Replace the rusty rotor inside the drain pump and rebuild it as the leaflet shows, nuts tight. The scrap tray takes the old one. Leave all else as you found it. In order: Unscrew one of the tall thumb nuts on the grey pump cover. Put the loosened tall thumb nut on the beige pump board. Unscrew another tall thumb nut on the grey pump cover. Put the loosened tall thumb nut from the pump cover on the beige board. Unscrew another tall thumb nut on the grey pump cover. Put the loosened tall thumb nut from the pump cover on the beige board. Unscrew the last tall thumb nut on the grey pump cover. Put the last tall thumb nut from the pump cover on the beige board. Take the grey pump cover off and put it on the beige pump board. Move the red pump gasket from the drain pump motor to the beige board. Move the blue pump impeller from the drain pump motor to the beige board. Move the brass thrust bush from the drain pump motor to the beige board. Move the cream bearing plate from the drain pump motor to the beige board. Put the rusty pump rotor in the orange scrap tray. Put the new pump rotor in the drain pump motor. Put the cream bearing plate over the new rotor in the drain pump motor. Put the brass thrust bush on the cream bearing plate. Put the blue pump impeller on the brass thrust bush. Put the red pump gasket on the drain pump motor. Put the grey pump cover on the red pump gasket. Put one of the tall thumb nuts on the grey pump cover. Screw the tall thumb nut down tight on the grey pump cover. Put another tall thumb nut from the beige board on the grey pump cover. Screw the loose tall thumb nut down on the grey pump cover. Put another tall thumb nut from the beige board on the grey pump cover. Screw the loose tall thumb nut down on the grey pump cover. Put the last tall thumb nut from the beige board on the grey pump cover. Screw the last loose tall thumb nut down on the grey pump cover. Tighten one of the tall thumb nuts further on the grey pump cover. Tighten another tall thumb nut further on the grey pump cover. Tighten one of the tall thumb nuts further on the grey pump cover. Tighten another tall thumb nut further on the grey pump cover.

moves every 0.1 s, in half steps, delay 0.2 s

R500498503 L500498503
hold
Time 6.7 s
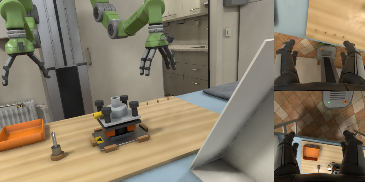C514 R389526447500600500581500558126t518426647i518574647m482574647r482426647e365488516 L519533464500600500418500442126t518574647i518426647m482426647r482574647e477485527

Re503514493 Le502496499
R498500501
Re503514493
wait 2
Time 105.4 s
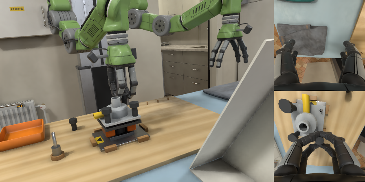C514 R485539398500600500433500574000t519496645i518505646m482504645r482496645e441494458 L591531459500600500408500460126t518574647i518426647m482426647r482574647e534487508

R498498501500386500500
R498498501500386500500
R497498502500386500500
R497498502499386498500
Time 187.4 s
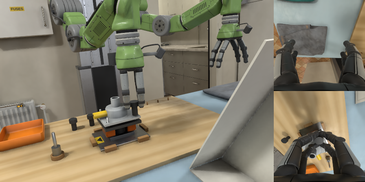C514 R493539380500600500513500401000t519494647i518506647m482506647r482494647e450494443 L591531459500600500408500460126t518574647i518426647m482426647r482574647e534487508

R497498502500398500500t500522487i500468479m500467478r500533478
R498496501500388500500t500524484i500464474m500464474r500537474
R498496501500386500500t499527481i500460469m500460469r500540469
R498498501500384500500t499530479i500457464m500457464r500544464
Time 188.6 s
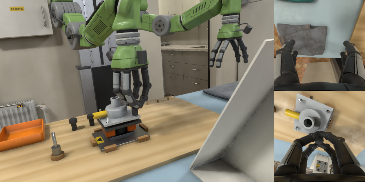C514 R493539380500600500554500584000t519497645i518505646m482504646r482495646e450491443 L591531459500600500408500460126t518574647i518426647m482426647r482574647e534487508

R497498502500386500500e499498498
R497498502500386500500
R498498501500386500500
R498498501500384500500
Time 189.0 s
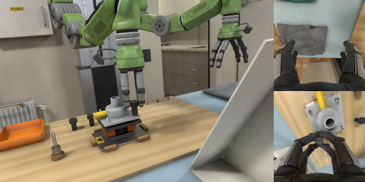C514 R493539380500600500470500595000t519497645i518505646m482504646r482495646e450491443 L591531459500600500408500460126t518574647i518426647m482426647r482574647e534487509

R497498502500384500500
R497498502500386500500
R498498501500386500500
R497498502499386498500
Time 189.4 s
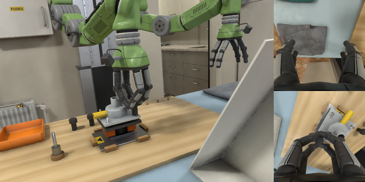C514 R493539380500600500408500538000t519497645i518505646m482504646r482495646e450489443 L591531459500600500408500460126t518574647i518426647m482426647r482574647e534487508

R497498502500386497500e497496500
R498498501500386500500
R498498501500386500500
R497498502500386500500
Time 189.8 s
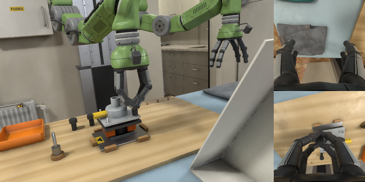C514 R493539380500600500411500454000t519497645i518505646m482504646r482495646e449487444 L591531459500600500408500460126t518574647i518426647m482426647r482574647e534487508

R498498501500394500500
R498498501500434500500
R497498502500476500500
Rt499529479i500456463m500457463r500544463
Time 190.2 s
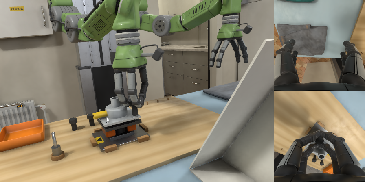C514 R493539380500600500463500407000t519497645i518505646m482504646r482495646e449485444 L591531459500600500408500460126t518574647i518426647m482426647r482574647e534487508

Rt499524484i500462472m500463472r500538472
Rt500522486i500464475m500465475r500536475
R498498501500508500500t500516491i500473483m500474483r500527483
R498496501500522500500t500502498i500492495m500493495r500508495
R497494502499560498500t500492501i500506500m500508500r500494500
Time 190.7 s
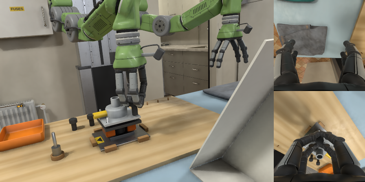C514 R493539380500600500464500407000t519496645i518505646m482504646r482495646e449485444 L591531459500600500408500460126t518574647i518426647m482426647r482574647e534487508

R497490502499598498500t500492501i500508500m500509500r500492500
R498488501500614500500
R498490501500616500500i500505501
R498492501500616500500
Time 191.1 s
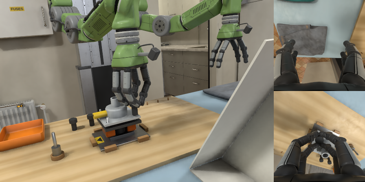C514 R493537380500600500415500448007t519488646i518511646m482512646r482488646e450486444 L591531459500600500408500460126t518574647i518426647m482426647r482574647e534487508

R497496502500616500500
R497498502500618500500
R498500501500618500500
R498500501500616500500
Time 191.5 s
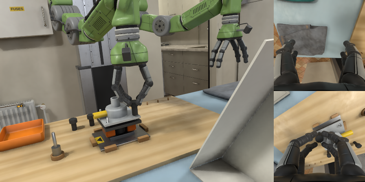C514 R493536380500600500403500523010t519487647i518513647m482514646r482487646e450488443 L591531459500600500408500460126t518574647i518426647m482426647r482574647e534487508

R498498501500616500500
R498498501500618500500
R497498502500616500500
R497498502500616500500
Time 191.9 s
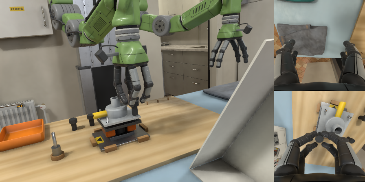C514 R493536380500600500457500590010t519487647i518513647m482514647r482487647e450490443 L591531459500600500408500460126t518574647i518426647m482426647r482574647e534487508

R498498501500616500500
R498498501500616500500
R498498501500618500500
R497500502500616500500
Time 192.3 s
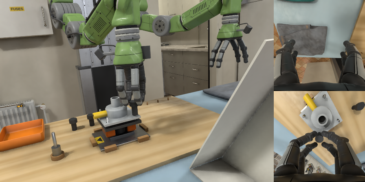C514 R493536380500600500543500591010t519487647i518513647m482514647r482487647e450491442 L591531459500600500408500460126t518574647i518426647m482426647r482574647e534487508

R497498502500616500500
R497498502500618500500
R497498502500616500500
R498498501500616500500
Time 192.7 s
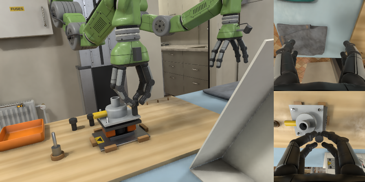C514 R493536380499600500597501524010t519487647i518513647m482514647r482487647e451492442 L591531459500600500408500460126t518574647i518426647m482426647r482574647e534487508

R498498501499618498500
R497504502499616498500
R497508502500616500500
R497508502500618500500
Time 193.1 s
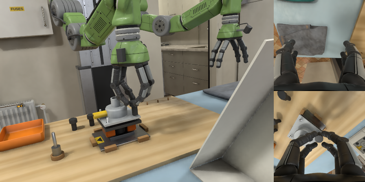C514 R493537380500600500579500439010t519487647i518513647m482514647r482487647e450493442 L591531459500600500408500460126t518574647i518426647m482426647r482574647e534487508

R497506502500610500500
R497504502500568500500
hold
R498498501499502498500
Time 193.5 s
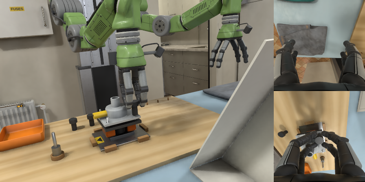C514 R493539380500600501510501400010t519487647i518513647m482514647r482487646e450494442 L591531459500600500408500460126t518574647i518426647m482426647r482574647e534487508

hold
hold
Rt500503500i500497500m500497500r500502500
Rt500505500i500495500m500495500r500505500
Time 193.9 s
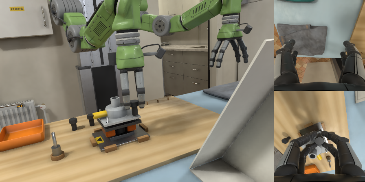C514 R493539380500600500506500400010t519487647i518513647m482514647r482487646e450494443 L591531459500600500408500460126t518574647i518426647m482426647r482574647e534487508

Ri500494500
Rt500505500i500494500m500495500r500505500
R497498502500496500500t500505500i500494500m500495500r500505500
R497498502500480500500m500495500r500505500
R498498501500456500500t500509496i500485493m500486494r500513494
